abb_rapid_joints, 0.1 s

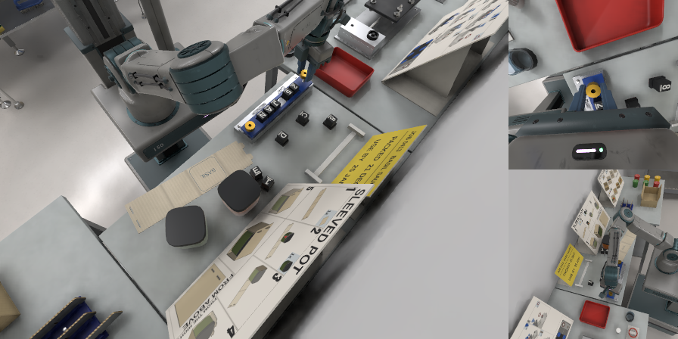R joints 0 59 89 107 -60 80 -160, 329 385 63, 0 0 -100, 100 -9 0, 27. Torso joints 429. Camera 676 -112 670, -31 27 -91, 65 76 1
MoveAbsJ [-0.2,58.7,89.2,107.2,-60.1,80.3,-160.1], vmax, fine, tool0;
g_MoveTo 26.7;
Set_torso [428.8];

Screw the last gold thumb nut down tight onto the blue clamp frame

MoveAbsJ [-0.3,58.9,88.8,107.2,-60.4,80.1,-160.1], vmax, fine, tool0;
g_MoveTo 1.3;
